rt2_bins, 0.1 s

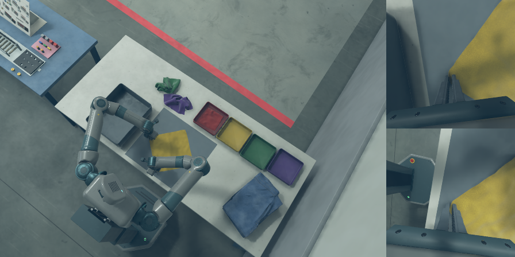R 373 -10 813, 1 0 -100, 100 6 1, 8. L 546 178 816, 0 0 -100, 5 -100 0, 9. Base. Camera 105 -406 2976, 30 16 -94, 58 -81 5

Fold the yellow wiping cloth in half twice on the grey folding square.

0 129 128 128 129 129 128 244 128 128 128 128 128 128 242 128 128 128
